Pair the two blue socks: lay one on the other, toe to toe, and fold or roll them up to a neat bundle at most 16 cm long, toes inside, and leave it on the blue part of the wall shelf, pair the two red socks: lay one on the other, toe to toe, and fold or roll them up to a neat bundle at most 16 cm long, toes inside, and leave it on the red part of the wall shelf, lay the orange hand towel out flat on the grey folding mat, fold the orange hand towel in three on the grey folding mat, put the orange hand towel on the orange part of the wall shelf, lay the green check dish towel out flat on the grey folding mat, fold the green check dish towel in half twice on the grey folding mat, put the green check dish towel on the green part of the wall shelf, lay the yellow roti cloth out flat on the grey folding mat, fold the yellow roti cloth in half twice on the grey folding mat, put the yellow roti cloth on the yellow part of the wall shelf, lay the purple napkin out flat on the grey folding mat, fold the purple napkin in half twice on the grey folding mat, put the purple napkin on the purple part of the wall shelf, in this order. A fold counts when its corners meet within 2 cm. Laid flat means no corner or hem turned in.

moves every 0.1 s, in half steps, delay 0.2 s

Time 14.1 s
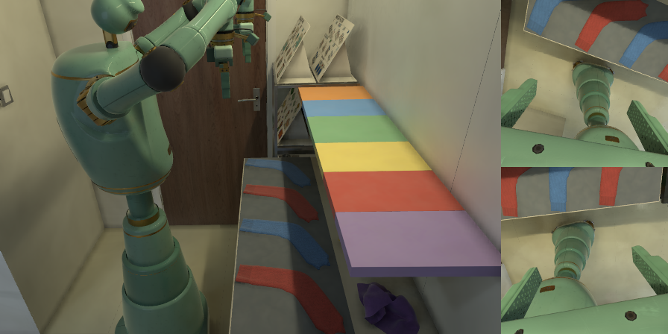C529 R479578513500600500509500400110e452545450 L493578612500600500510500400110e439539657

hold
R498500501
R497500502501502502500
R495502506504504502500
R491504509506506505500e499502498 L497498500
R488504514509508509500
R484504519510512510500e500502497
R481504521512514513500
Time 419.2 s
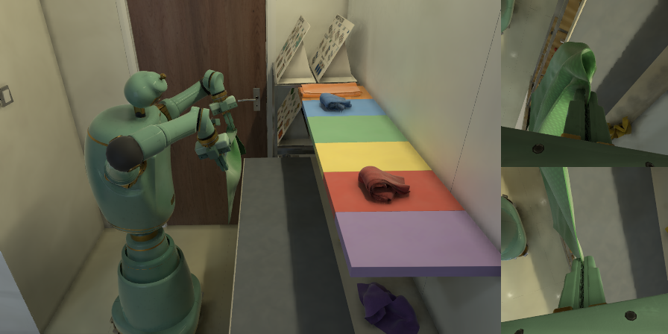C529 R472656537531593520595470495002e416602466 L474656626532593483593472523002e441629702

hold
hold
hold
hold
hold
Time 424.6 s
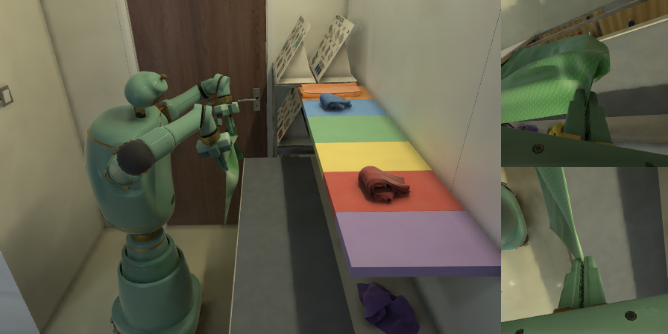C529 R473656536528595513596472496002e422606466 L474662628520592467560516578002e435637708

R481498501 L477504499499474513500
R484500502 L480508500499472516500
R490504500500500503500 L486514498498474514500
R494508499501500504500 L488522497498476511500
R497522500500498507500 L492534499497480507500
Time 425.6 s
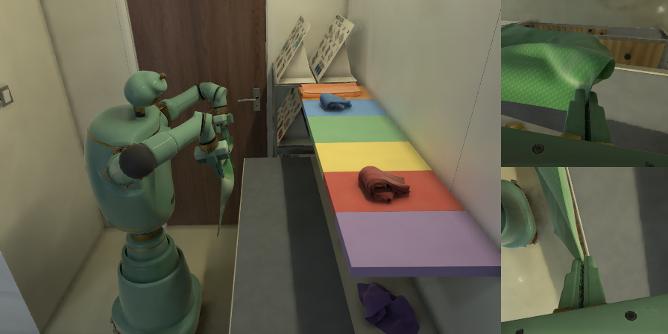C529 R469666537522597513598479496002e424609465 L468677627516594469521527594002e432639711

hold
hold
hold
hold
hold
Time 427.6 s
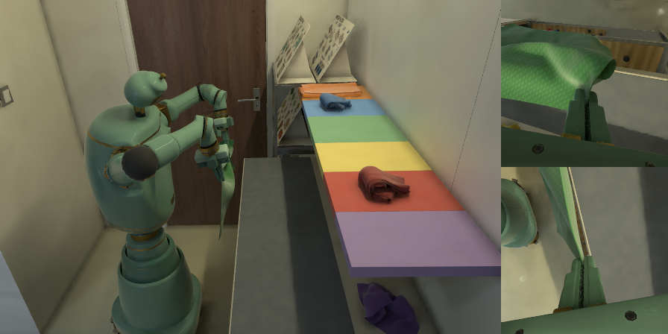C529 R469667537521597513598479496002e425609465 L468678628516594469521527594002e432640711

B515493501
B519491501
B522490500
B524489500
B525489501
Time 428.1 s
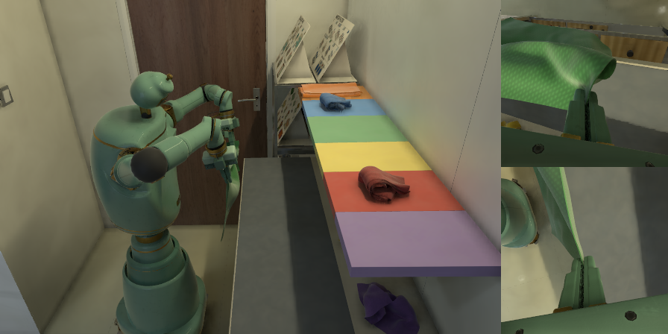C529 R479667532521597513598479496002e434609461 L479678623516594469521527594002e441640706

B526488501
B526488500
B524489500
B523489500
B521490500
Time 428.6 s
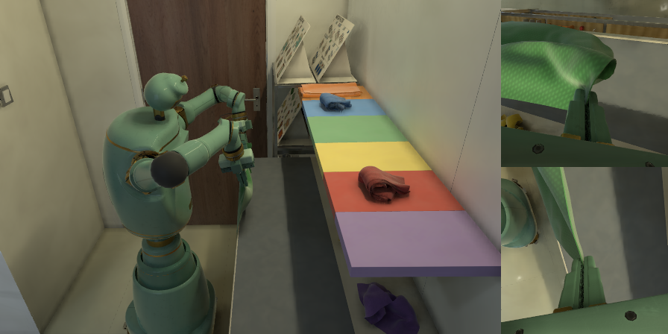C529 R492667526521597513598479497002e448609454 L491678617516594470521527594002e455640700

B517492501
B514494501
B510496500
B505498500
hold
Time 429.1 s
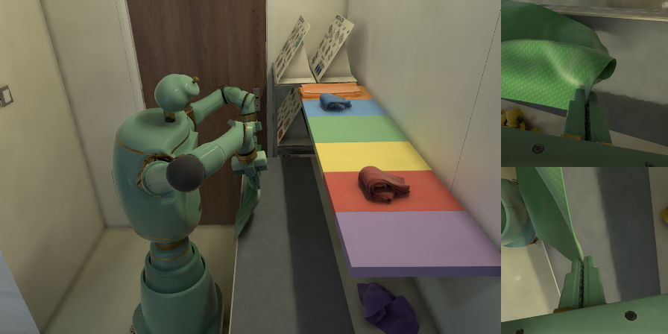C529 R501667522521597513598479497002e457609450 L500678613516594470521527594002e463640696

hold
hold
hold
hold
hold
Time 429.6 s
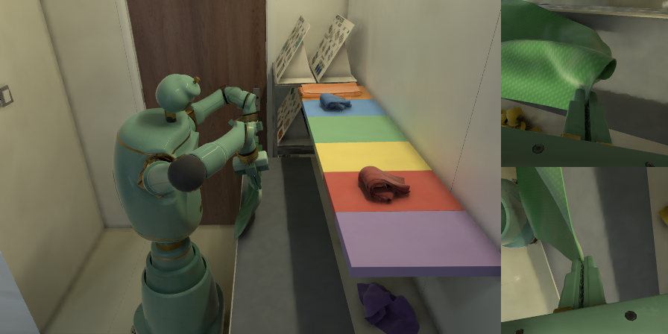C529 R501667522521597513598479497002e458609450 L500678613516594470521527594002e464640696

hold
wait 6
R504508499 L500514497
R508516497 L503530493
R512518496 L506536491
R514518495 L506534491
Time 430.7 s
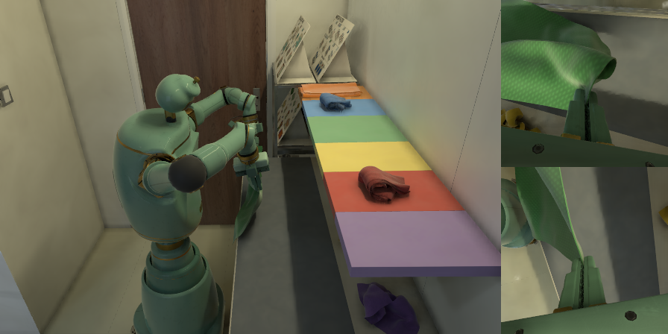C529 R502669522521597513598479497002e458610450 L501681612516594470521527594002e464641695

R516520491 L506532488
R519522486501500502500 L507528483
R526524481 L511524477
R530526476500500503500 L515522472
R533528474500500503500 L519520474
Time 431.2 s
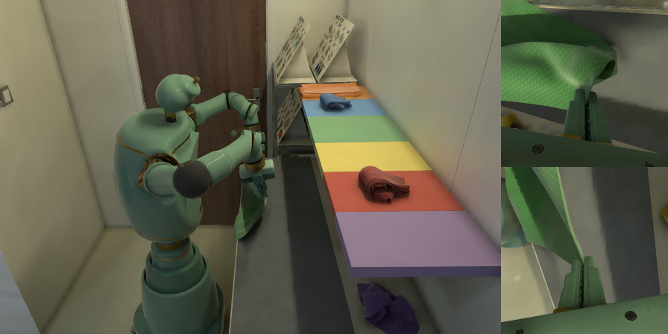C529 R508675519520597513598480497002e461615449 L503690608516594470521527594002e469646692

R536528474500500503500 L518520477
R536528479 L519520479
R534530483501500502500 L522520482500500500500
R534530486 L521520485501500502500
R535530487498500501500 L523518488
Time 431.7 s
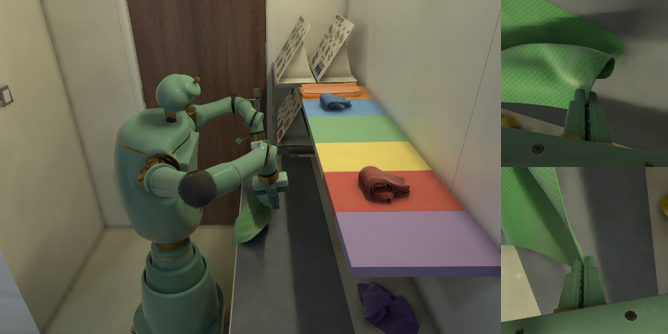C529 R518683512517598514599483497002e464621448 L509696601516594470521527594002e476649687

R535528490498500501500 L525516490503500500500
R530524491 L521516492
R527522490501500502500 L519514492501500502500
R527522493 L519512492501500502500
R526524496 L520512493501500502500
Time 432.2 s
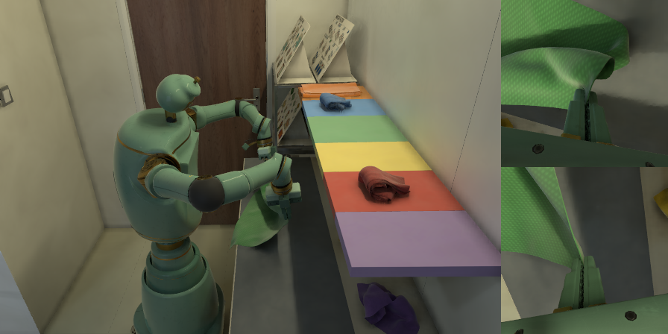C529 R527691509515598513599485497002e469625451 L515701598514595471521525595002e480652682

R522524496500500500500e515506511 L516512496501500502500
R512514499 L508506497
hold
hold
hold
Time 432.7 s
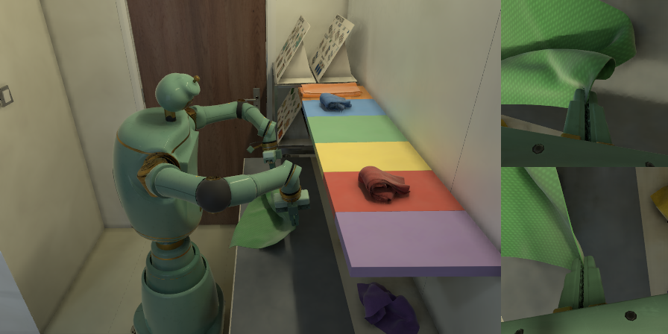C529 R532696509515598514599486497002e472627453 L519703597513595472520525595002e482653679

hold
hold
L500498500
L502498499
hold
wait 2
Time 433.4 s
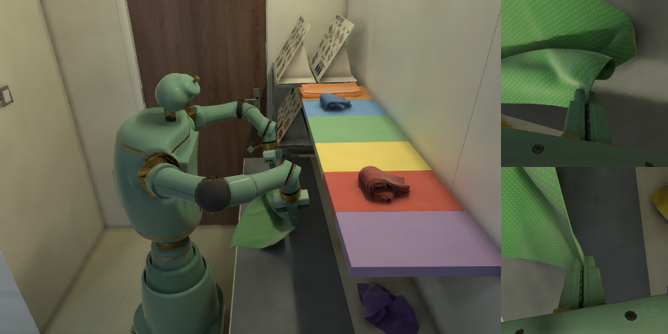C529 R532696508515598514599486497002e472627453 L519703597513595472520525595002e482652679

R507510500500500503500 L507504500501500502500
R517522500498500504500 L514512499
R524528500498500504500 L520518500502500503500
R527528500497500502500 L521520502502500503500
R529528499497500502500 L521520502502500503500
R530530498498500504500 L523520501502500503500
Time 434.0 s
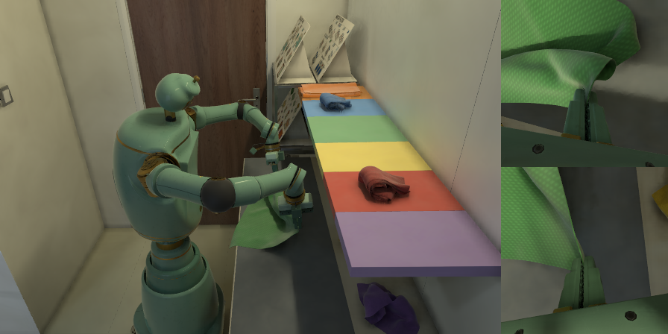C529 R536701508512599512599489497002e477629457 L523706597511596474520524595002e484654676

R532534499498500504500 L526522501502500503500
R533534501498500504500 L524524500503500505500
R530534501497500507500 L524524500503500505500
R528536502496500508500 L526524501503500505500
R530534501496500508500 L526522501502500506500
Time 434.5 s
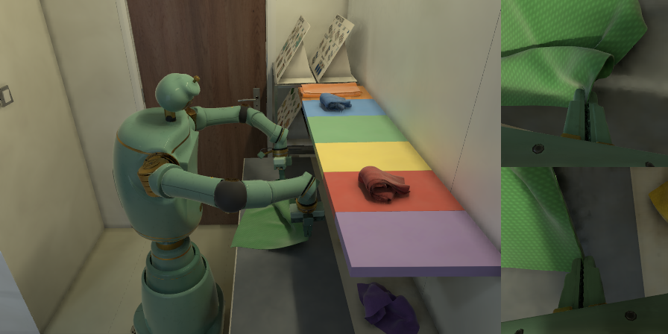C529 R545710508507599510600493497002e485636465 L530713597506597476519522596002e487657671

R531532502497500510500 L523522501503500508500
R530530503497500510500 L520522500503500505500
R527528503497500510500 L516522501502500503500
R521528502499500508500 L511518502
R515526504499500508500 L510514503
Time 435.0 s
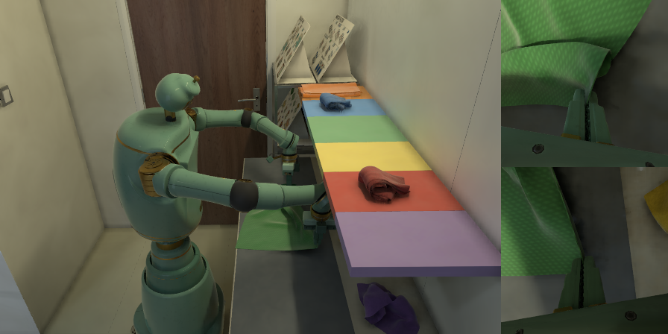C529 R554720509496600507600505498002e493645478 L537720597500598479518521596002e490660665

R508516501 L506508501502500499500
hold
hold
hold
hold
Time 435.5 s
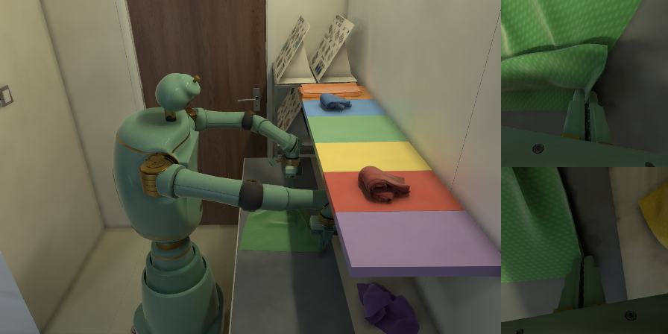C529 R556724509492599507600508498002e495649484 L538722597500598480519520596002e491661664

R500496500 L508486501502492499500
R500492500 L517472503502484496500
R503492500 L522476504504478495500
R503496500 L526486506504476495500
R503498500 L530492503503472498500
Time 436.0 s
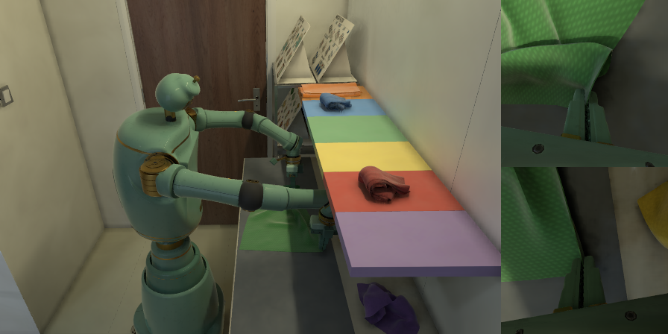C529 R557723509492599507600508498002e495649485 L541719598503598481511519598002e491659663

R504498499 L534496503502468503500
R503498500 L537500503501468504500
R503500500 L536502506501468504500
R504500499 L535502504501468504500
R504500499 L534504503502468506500e517490468
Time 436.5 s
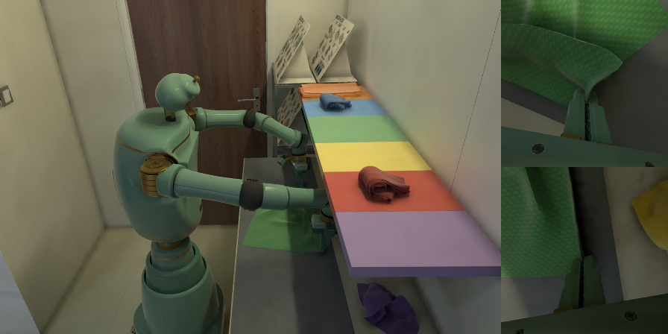C529 R558723509492599507600508498002e495649486 L550718599506599484483516597002e494657657

R503502500e505500506 L528508502503470508500
R504504499 L524514502504474509500
L520516503504476509500
R500502500 L516520501504478509500
L510512500
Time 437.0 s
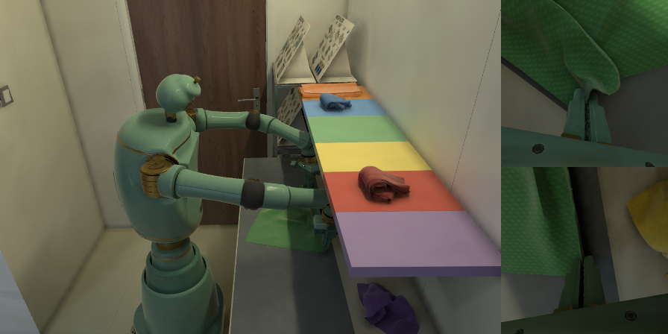C529 R559724509492599507600508498002e496650488 L559722600501599488453511588002e498657647

R499502498
R497500500
L498500501500498500500
hold
hold
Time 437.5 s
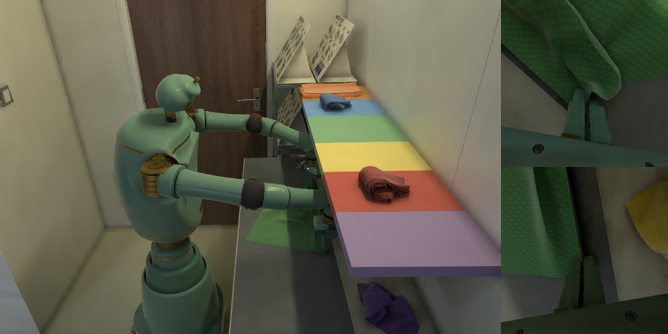C529 R559724509492599507600508498002e496651488 L560723600500599490448509585002e499657643

hold
L500494503500500500522
L502486506500500500529
L503478505502492499500
L502472503502484496500
L502470503502476496500
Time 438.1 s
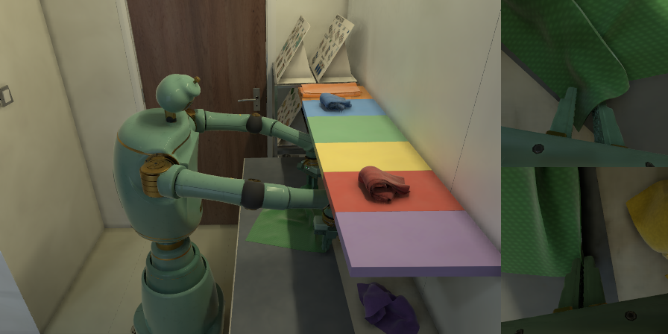C529 R560724509492599507600508498002e496651488 L561721601500599490447509584031e499656644

L505472504502470496500
L506478501502466496500
L504488502502466496505
L506492501503466493500
L506494501503468493500
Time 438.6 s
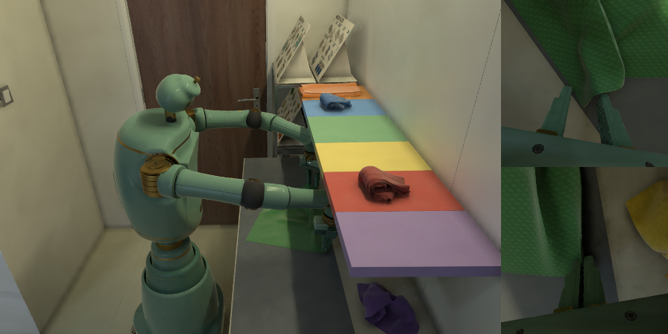C529 R559724509492599507600508498002e496651488 L562715602507600493425510565033e499652647

L506494501502470496500
L506496501502470496500
L506498498502472496500
L503498498502478496500
L502498499502488499503
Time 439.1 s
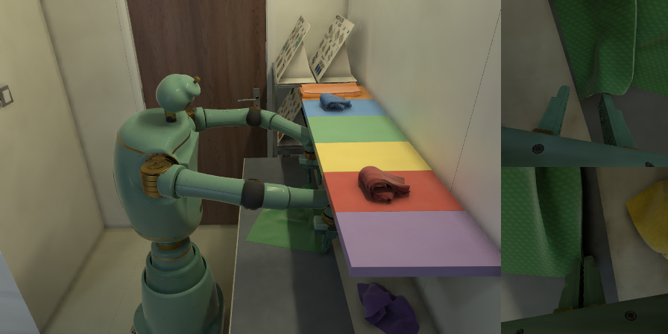C529 R559724509492599507600508498002e496651488 L564714602513599498409512540036e499650646

L499498498502496499500
L497498500500500500496
L498498501500500500500
hold
hold
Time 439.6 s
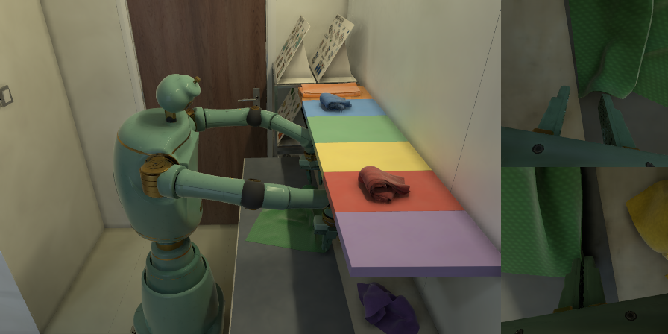C529 R559724509492599507600508498002e496650488 L565713602513599500407513535034e499649645

hold
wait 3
L500500500500510500500
L501500502501520502500e500498500
L501500504501526502500
L501500504503528500505
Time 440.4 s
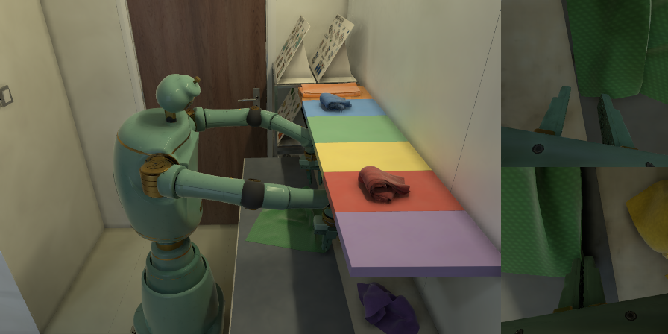C529 R559724509492599507600508498002e496651488 L565714602513599499410512542034e499649645

L500502503503530500500
L500504500501530502500
L500506500501532502500
L502506499503534500504
L501508502503534500500
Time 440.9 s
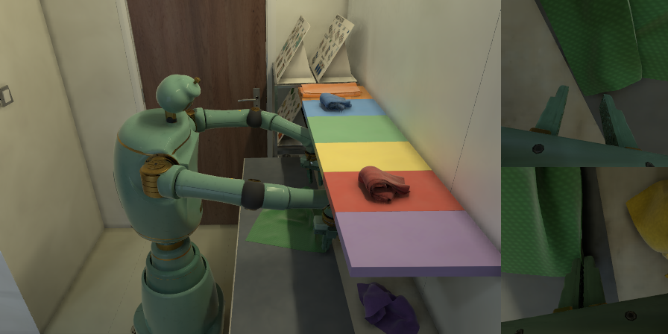C529 R559724509492599507600508498002e496651488 L565715602511599497426510567039e499651645

L501508502503534500500
L501510502503534500500
L501512502502534503505
L500512500502536503500
L500512500503534500500
